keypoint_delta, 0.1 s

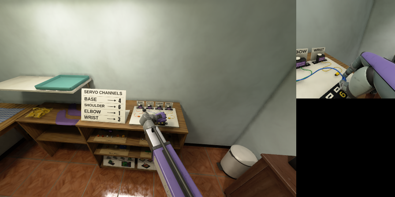R 112 612 639, 17 83 53, 90 -35 25, 0, tips 15 41 121, 16 63 122, 7 32 71, -8 29 65, -17 31 57. Base. Camera 705, 0 55 84, 100 0 0

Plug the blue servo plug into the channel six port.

R515518493483471541486479531t503518491i503481494m500500500r500500499l501500501 B500500500
